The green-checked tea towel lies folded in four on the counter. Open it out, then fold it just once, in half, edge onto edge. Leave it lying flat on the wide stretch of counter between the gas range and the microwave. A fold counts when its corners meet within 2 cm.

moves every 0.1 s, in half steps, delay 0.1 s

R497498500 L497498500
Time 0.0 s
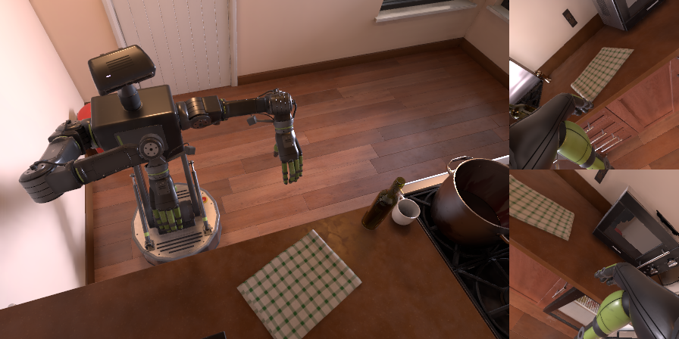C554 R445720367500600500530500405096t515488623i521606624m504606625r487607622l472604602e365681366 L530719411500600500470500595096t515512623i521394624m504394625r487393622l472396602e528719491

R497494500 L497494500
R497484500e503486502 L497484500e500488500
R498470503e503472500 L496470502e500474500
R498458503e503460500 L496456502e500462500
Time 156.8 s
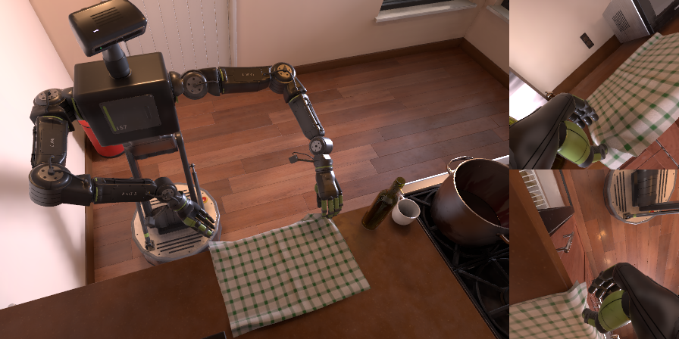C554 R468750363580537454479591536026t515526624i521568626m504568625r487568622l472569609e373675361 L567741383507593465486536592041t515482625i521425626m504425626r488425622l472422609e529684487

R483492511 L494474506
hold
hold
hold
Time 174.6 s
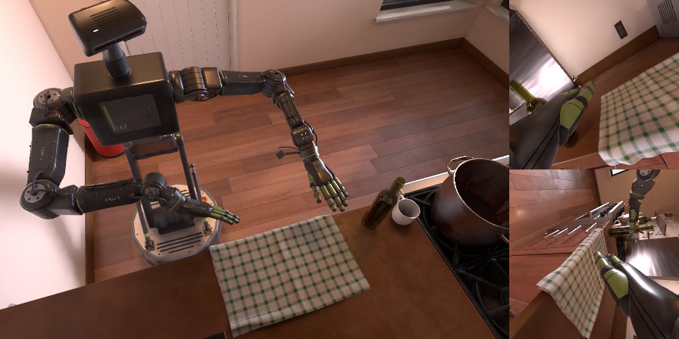C554 R470727352520580444593502536030t555604574i527643597m504654602r482644598l460623585e363690359 L561732386513591462452539578029t556396574i526358599m504347602r483355597l460377585e522700499

R508494483520526489500 L487492459504496504500i500500499e531408455
R507496484520526489500 L490494462503496503500i501500500e526362442
R507496484520526489500 L491498466504496504500i501497496
R508496483518524490500 L491494463504496504500
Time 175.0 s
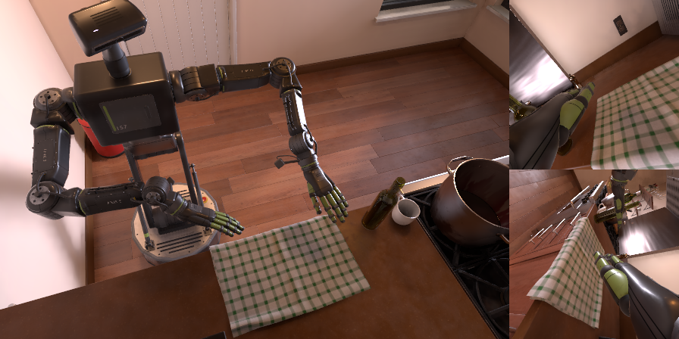C554 R472727348516587453598490515030t555604574i527643597m504654602r482644598l460623585e365693360 L560731377511593466448535578028t556396574i527359601m504347602r483355597l460377585e529680488

R507502484518524490500 L488500460504496504500i499500500
R508500486518524490500 L490500459504498504500i500501500
R510502487518524490500 L493500462503498503500i500497496
R510502484517524491500 L493500465503498503500
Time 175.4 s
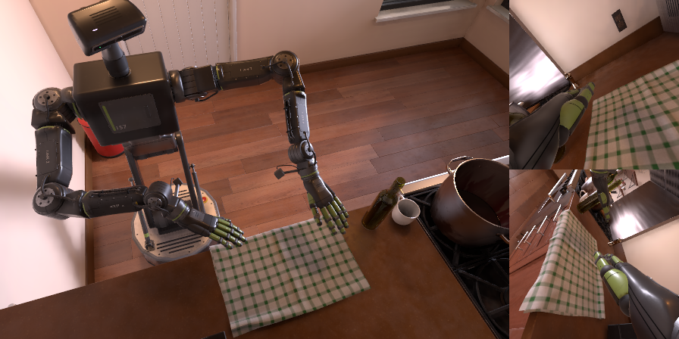C554 R475727345515592464598482495030t555604574i527643596m504654602r482644598l460623585e367696361 L558731369509595469446530578028t556396574i526361603m504347602r483355597l460377585e529663474

R510506484517524491500 L493500465503498503500
R510506487517522491500 L494500466503498503500
R508508486515522490500 L493502468501496501500
R510508484515522490500 L494502469503498500500
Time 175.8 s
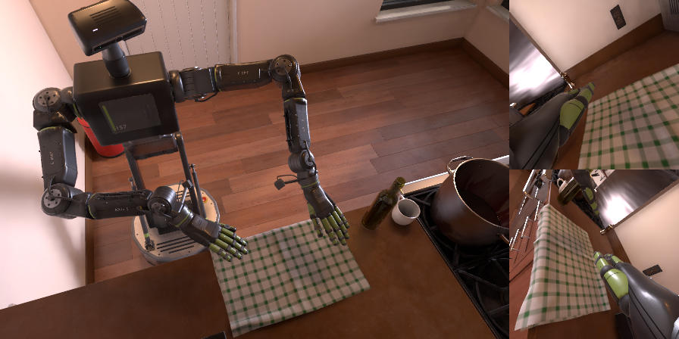C554 R477729341515595474594478475030t555604574i527643596m504654602r482644598l460623585e370699363 L557732361507596472444527578028t556396574i526360601m504347602r483355597l460377585e528659462

R510510487517520491500 L496504470503498500500
R510510487514520491500 L497504472501498501500
R510512487514520491500 L496504473501498501500
R510512487514520491500 L496504473501498501500
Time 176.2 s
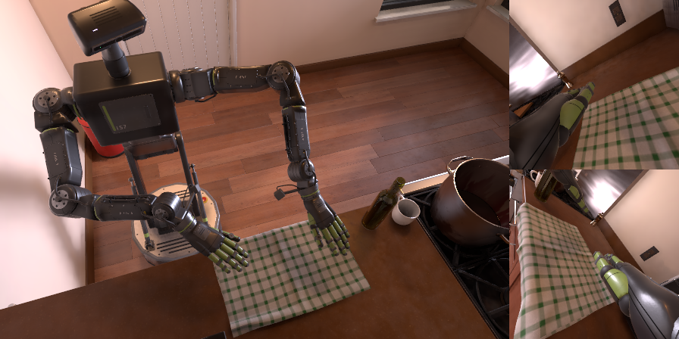C554 R480732338518597483587476457030t555604574i527643597m504654602r482644598l460623585e374702365 L557734354506596474442525578028t556396574i526359601m504347602r483355597l460377585e526657453

R510510487514520491500e521502507 L496506476
R511512489516520493500e520492503 L496504476501500501500
R510512487516520493500e518486501 L497504477501498501500
R507506490510514493500 L496502482
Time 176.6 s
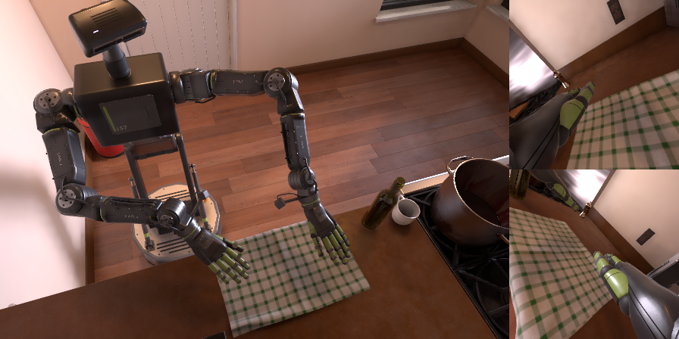C554 R483736335522597491578477442030t555604574i527643597m504654602r482644598l460623585e377703366 L556736348505597475441523578028t556396574i526359601m504347602r483355597l460377585e524657445

R501502496504506496500 L496500493
R499500501501502499500e506494503
L497496503i500501500
Li501497496
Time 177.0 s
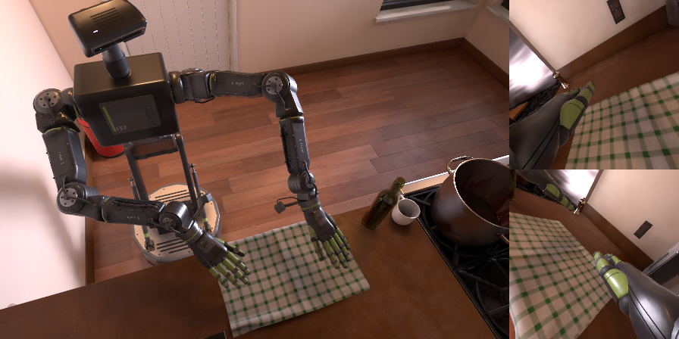C554 R485737334524597494574478437030t555604574i527643596m504654602r482644598l460623585e379702366 L556736346505597475441523577028t556396574i526360601m504347602r483355597l460377585e523657441

R496502501 L496502501
R496510501e504514501 L496510501e493508487
R496526501e504530501 L496526501e493524487
R496542501e506542503 L496542504i500501500e497542492
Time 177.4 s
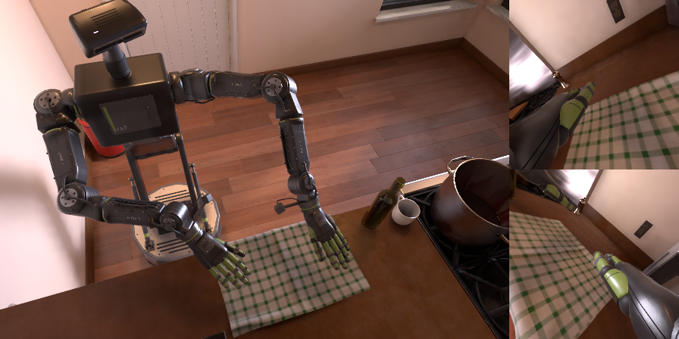C554 R485739334524597494575478437030t555604574i527643596m504654602r482644598l460623585e378702366 L556739346505597475441523577029t556396574i527359601m504347602r483355597l460377585e522658441

R499546501e506544503 L496546504i500497496e501550496
R499548501e506546503 L497548503e500552494
R497544503e504544501 L497544503e499548493
R496538501e504542501 L496538501e497544494
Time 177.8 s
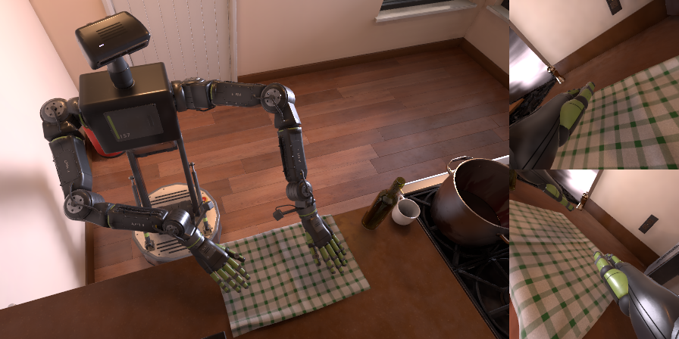C554 R485750334524597494575478437030t555604574i527643596m504654602r482644598l460623585e379712366 L556750346505597475440523577028t556396574i526360601m504347602r483355597l460377585e522668440

R496538501e504542501 L496538501e499544496
R496540501e506542503 L496540501i500501500e500546494
R499534501e504536501 L497534503i500497496e497538494
R499518501e506526500 L497518503e494524494
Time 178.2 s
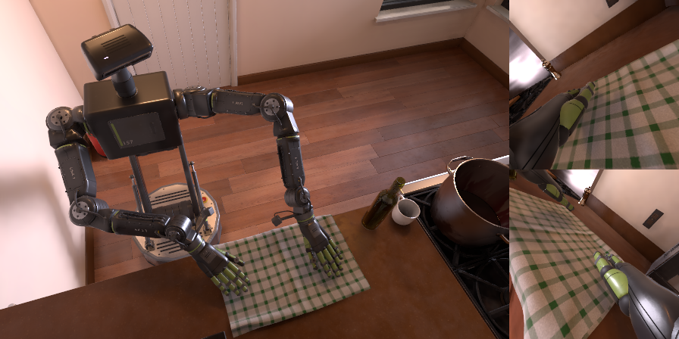C554 R484759334524597494575478437030t555604574i527643597m504654602r482644598l460623585e378722366 L556759346505597475441523577028t556396574i526361602m504347602r483355597l460377585e522677440

Le496510496
L496494501
Li500501500
Li501497496
